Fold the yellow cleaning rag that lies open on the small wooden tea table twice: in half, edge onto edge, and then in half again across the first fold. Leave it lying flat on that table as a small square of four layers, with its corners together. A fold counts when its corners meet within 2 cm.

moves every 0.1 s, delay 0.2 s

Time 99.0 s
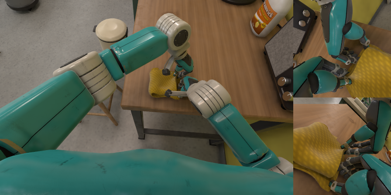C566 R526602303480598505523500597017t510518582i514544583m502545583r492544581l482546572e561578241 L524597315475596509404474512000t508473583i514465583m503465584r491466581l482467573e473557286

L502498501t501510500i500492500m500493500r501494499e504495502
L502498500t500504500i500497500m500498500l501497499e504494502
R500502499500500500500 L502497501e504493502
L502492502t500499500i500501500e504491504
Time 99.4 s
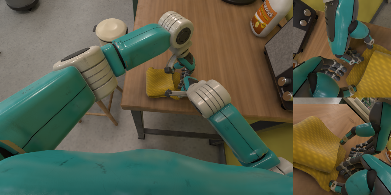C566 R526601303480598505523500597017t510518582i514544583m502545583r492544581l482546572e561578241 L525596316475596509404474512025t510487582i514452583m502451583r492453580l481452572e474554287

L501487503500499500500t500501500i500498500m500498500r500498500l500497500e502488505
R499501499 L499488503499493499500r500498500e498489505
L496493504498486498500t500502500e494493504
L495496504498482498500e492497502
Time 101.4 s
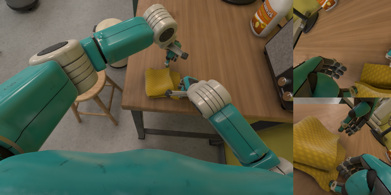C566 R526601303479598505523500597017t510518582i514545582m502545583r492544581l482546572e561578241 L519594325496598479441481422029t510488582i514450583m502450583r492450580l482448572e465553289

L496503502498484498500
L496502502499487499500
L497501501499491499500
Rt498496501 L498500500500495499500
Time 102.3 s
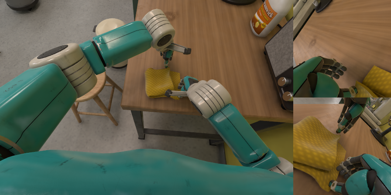C566 R526601303479598505523500597017t510518582i514545582m502545583r492544581l482546572e561578241 L518596327507597476466479408029t510488582i514450583m502450583r492450580l482448572e465554288

L494500496495498505500t501487497i500506499m500504499
L492502495493497507500t500494499i500503500m500502500
L492504495492497508500t500503500i500500501
L494505496493497508500i500498500
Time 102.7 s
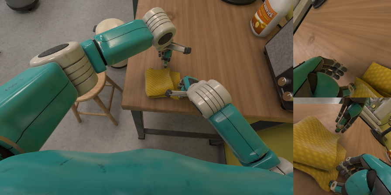C566 R526601303479598505523500597017t510517582i515544583m502545583r492544581l482546572e561578241 L516596326501595470470472409017t510480581i514454582m502452582r492452580l482450572e466554288

Ri499501500 L497506497495498506500t500505501i500499500
L498508498
L499509498
L499506499
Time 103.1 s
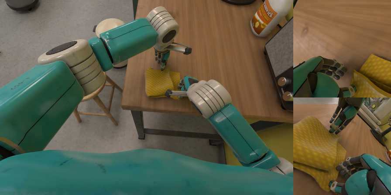C566 R526601303479598505523500597017t510517582i514544583m502545583r492544581l482546572e561578241 L514598325494593463476463410024t510486582i514452583m502452583r492452580l482450572e469553288

L499502499
hold
hold
L502496497501505502500
L506493496501511504500
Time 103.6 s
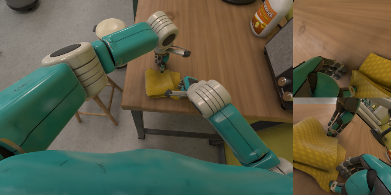C566 R526601303479598505523500597017t510517582i514545583m502545583r492544581l482546572e561578241 L514601325494593463476463411025t510487582i514452583m502452583r492452580l482450572e470554288

Rt499497501i500501500 L507495496501514504500
Ri500501500 L506499495501513504500
Ri500501500 L503503496501508502500
Ri500500501 L500504498t500499500i500501500m500501500r500504500l500504500
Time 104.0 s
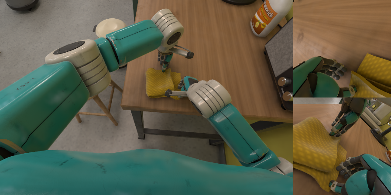C566 R526601303479598505523500597017t510517582i514544583m502545583r492544581l482546572e561578241 L516599324486593465466462414025t510486582i514452583m502452583r492452580l482450572e472552288

Ri500499500 L499503498499501500500t500492498i500504499m500502499r500506500l500506500
Ri500500499 L498502496498500501500t500495500i500505500m500505500r500504500
L498501496497500502500r500502500e504495501
L498501496497500501500t500501500i500499500m500499500r500503500l500503500e504494502
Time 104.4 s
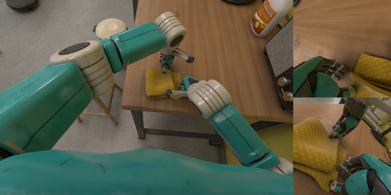C566 R526601303479598505523500597017t510518582i514544583m502545583r492544581l482546572e561578241 L517601324481592467461462416023t510485582i514453583m502453583r492455580l482453572e474552288

Ri500500501 L498500497498500501500t501490498i500505499m500502499r500504500l500504500
Lt502480493i500511497m500505498r500504500l500504500
Lt503475489i499514495m500508497
Lr500502500l500502500
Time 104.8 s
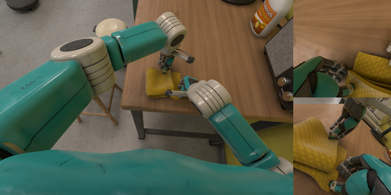C566 R526602303479598505523500597017t510518582i514544583m502545583r492544581l482546572e561578241 L516601323479590463461457418013t510480581i514458582m502456582r492460580l482459572e475551288

Lt502493497i500506498m500503500r500503500l500503500
Rt498497500 Lt501501501i501503499m500500501
Lt501504503i501502500m500500502r500503500l500502500
Lt500505503i500501500l500502500
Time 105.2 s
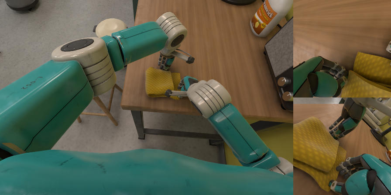C566 R526602303479598505523500597017t510518582i514544583m502545583r492544581l482546572e561578241 L516601323479590463462457418000t510466577i514463581m502463580r492463580l482462572e475551288

Lt500506503m500499501
Li500501500r500502500l500502500
Ri500501500 Lt501504502i500500501
Lt500503501i500499501
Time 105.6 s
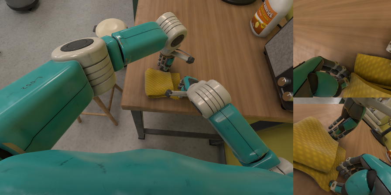C566 R526602303479598505523500597017t510517582i514544583m502545583r492544581l482546572e561578241 L516601323479590463462457418000t510471580i514463581m502462582r492465580l481464572e475551288

Lt500503501
Lt500507501i500495500m500496500r500490500l500491500
hold
Lr500492500
Ll501497500
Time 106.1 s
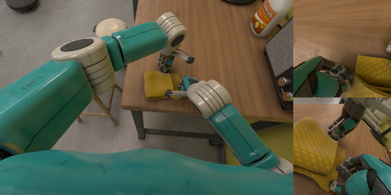C566 R526602303479598505523500597017t510517582i514544583m502545583r492544581l482546572e561578241 L516601323479590463462457418010t510478582i514459582m502459582r492460580l481459572e475551288

hold
L498499498t500495500i500504500m500504500r500505500l500505500
L499497496l500505500
L500495494i500504500m500504500r500505500l500505500
L503496495500499498500t500496500i500504500m500504500r500505500l500505500
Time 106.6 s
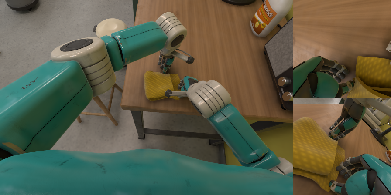C566 R526602303479598505523500597017t510517582i514544583m502545583r492544581l482546572e561578241 L516601323479590463462457418008t510478582i514460583m502459582r492459580l482459572e475551288

Ri499501500 L506498496500499497500t500496500i500504500m500504500r500505500l500505500
L509498496500499496500t500496500i500504500m500504500r500505500l500505500
Rt498498501 L512498496501498495500t500496500i500505500m500505500r500506500l501505500e506496501
L513498496501498495500t500495500i500505499m500505500r500506500l501504500e506494501
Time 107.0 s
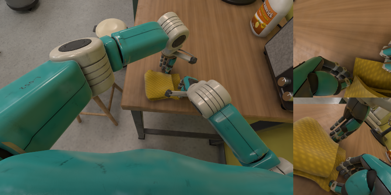C566 R526602303479598505523500597017t510518582i513544583m502545583r492544581l482546572e561578241 L519600321483591462461459418000t510472582i514465583m502465582r492466581l481466572e475551288

Ri500501500 L511498497501498495500i500506498m500505500l501503500e506496500
L508499497500498496500t501495499m501505500e506498500
Ri501501500 L506499497t501489497i499504499m501502499e505498499
L503499498500500499500t503479491i498509496m501505496
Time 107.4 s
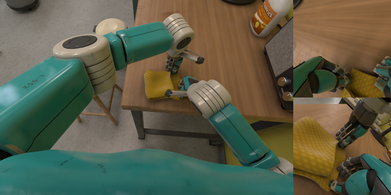C566 R526602303479598505523500597017t510518582i513544583m502545583r492544581l482546572e561578241 L524600320489592463461462416000t509472583i515467583m502469583r492472581l482469572e476550288

Rt498497500 Lt504471484i497514493m501507495
Lt505471483i498517492m501508495
Lt506474484
hold
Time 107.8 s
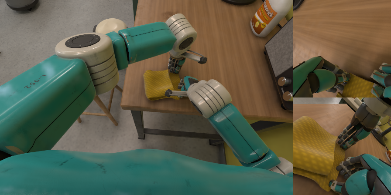C566 R526601303479598505523500597017t510518582i514545582m502545583r492544581l482546572e561578241 L525599320491592463461462416000t509465581i514468583m502468583r492472581l482470572e477549288

Lm501509495
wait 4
Ri500500501
hold
hold
Rt497497501
hold
hold
Rt497497500i499501500
hold
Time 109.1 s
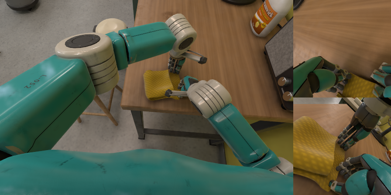C566 R526601303479598505523500597017t510518582i513544583m502545583r492544581l482546572e561578241 L525599320491592463461462416000t509463580i514468582m503468583r492472581l482470572e477549288

hold
Ri500501499
Lt505479486
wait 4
Ri501500501
hold
Rt498496500
hold
